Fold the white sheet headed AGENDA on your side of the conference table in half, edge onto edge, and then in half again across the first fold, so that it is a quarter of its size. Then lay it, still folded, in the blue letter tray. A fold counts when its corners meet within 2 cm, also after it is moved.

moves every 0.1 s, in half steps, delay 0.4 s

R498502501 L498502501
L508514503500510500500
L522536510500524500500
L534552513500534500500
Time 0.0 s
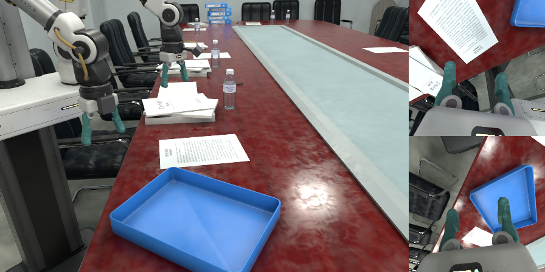C527 R440581409500600500569500573072e375486417 L475573485500600500431500427072e411476490

L538556516500538500500
L538556516499538498500
L538556516499538498500
L537556514501538497500
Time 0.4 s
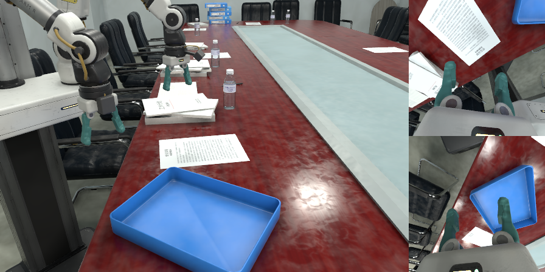C527 R440581409500600500569500573072e375486417 L478577486500600500424500435072e415477490

L538554516501538497500
L538554516499538498500
L538556516500538500500
L527542512500530500500
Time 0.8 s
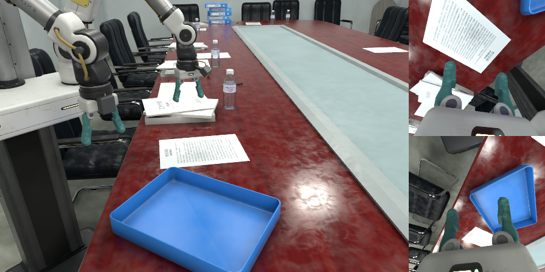C527 R440581409500600500569500573072e375486417 L486588489499600500410499457072e428481490

L513522505
R497500499
L498500501501500497500
L498500501
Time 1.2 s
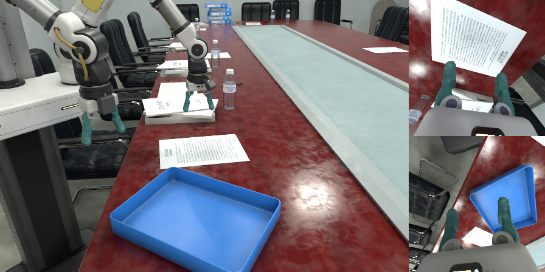C527 R440581409500600500569500573072e375486417 L494599492499600500402499481072e440488492

hold
L497510499
L497544499
L498580501
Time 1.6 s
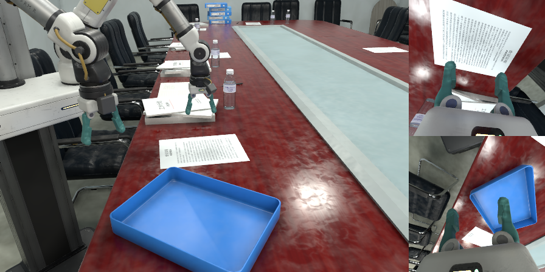C527 R440581409500600500569500573072e375486417 L494600493500600500401500485072e443490492

L498600501
L496602502
L496598500
L496590500
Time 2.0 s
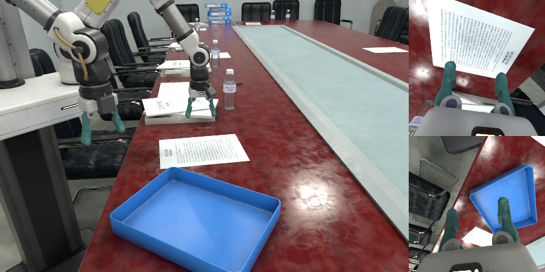C527 R440581409500600500569500573072e375486417 L494606492500600500401500485072e445491492

L497572499
L498552501
L498534501
L498522501
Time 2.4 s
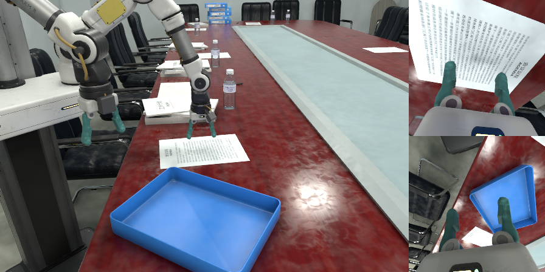C527 R440581409500600500569500573072e375486417 L494625493499600500401499485072e456503493

hold
hold
L497504499500500500479
hold
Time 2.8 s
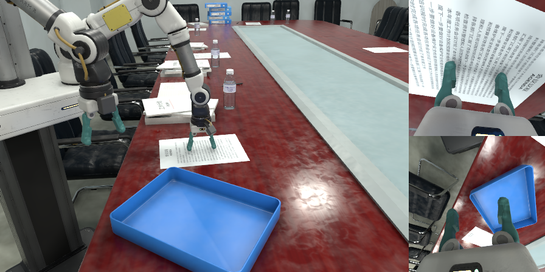C527 R440581409500600500569500573072e375486417 L494636493500600500401500485072e462513493

hold
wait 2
L498506501
L498508501500500500497
hold
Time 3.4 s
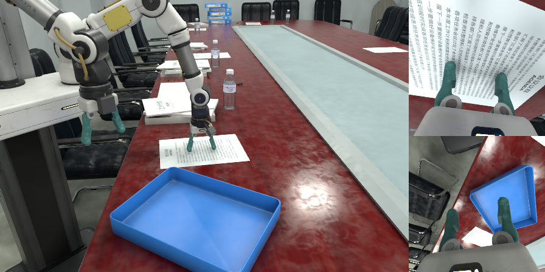C527 R440581409500600500569500573072e375486417 L494636493500600500401500485072e462513493

L498508501500500500490
L498508501500500500490
L498506501500500500490
hold
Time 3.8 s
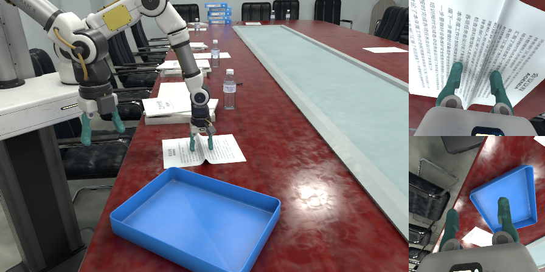C527 R440581409500600500569500573072e375486417 L494635493500600500401500485050e462512493

L498506501500500500496
hold
L498506501500500500490
L498506501500500500490
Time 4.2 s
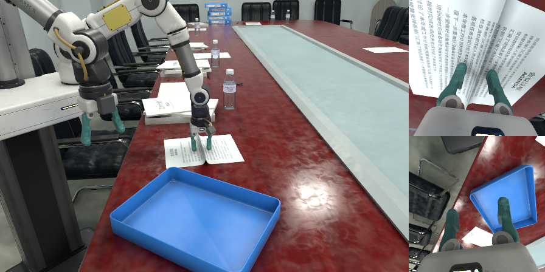C527 R440581409500600500569500573072e375486417 L494635493500600500401500485032e461512493

L497504499500500500490
L497504499500500500490
L497504499500500500494
L498502501500500500495
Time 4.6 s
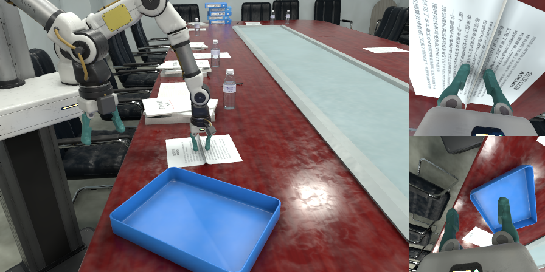C527 R440581409500600500569500573072e375486417 L494635493500600500401500485021e462512493

hold
hold
hold
hold
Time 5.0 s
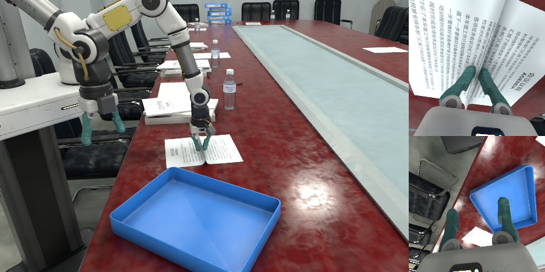C527 R440581409500600500569500573072e375486417 L494635493500600500401500485002e462512493

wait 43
L497478499
L497444499
L503420501499500498500
L510414502500500496500
L519416503501500493500
L526416504502500490500
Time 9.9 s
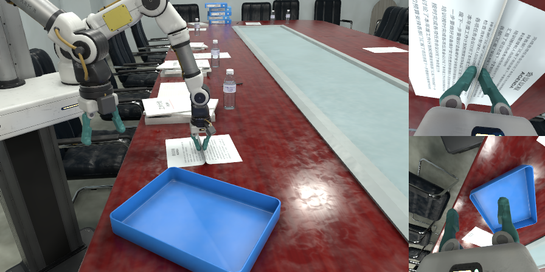C527 R440581409500600500569500573072e375486417 L494634493500600500401500485002e461511493

L536426506502500486500
L544440506504500479500
L553456507505502472500
L559468509504500465500
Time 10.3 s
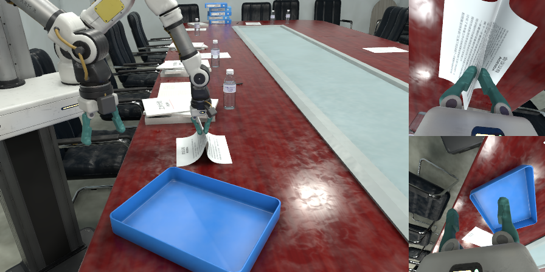C527 R440581409500600500569500573072e375486417 L496617493503600500401503485002e453499493

L561476510505500463500
L562478512506500460500
L539486504507500462500
L503500501506500464500
